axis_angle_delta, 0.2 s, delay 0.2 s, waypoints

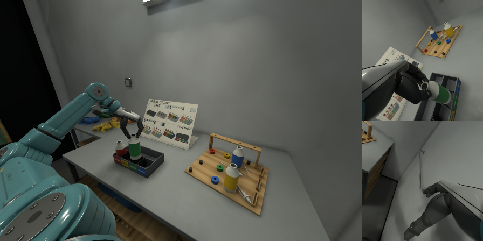R 332 -413 311, 0 0 -100, 100 0 0, 96, tips 15 -12 123, 21 106 124, 4 106 125. L 285 612 189, 0 0 -100, -99 13 0, 17, tips 15 -29 124, 24 -61 125, 7 -60 125. Base. Head 55 21. Camera 178 76 452, 53 77 -35, 82 -57 0

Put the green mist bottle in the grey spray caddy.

right position: 0.0 0.0 0.0; rotation: 0.81 0.54 -0.21 0.1; thumb: 0.0 0.0 0.0; index: 0.0 0.0 0.0; middle: 0.0 0.0 0.0
left position: 0.0 0.0 -3.0; rotation: 0.58 -0.82 0.00 1.5; gripper: 0.3; thumb: 0.1 -1.1 -0.3; index: -0.1 0.6 -0.2; middle: 0.0 0.5 -0.2
base: 0.0 0.0 0.0
head: -0.1 0.0
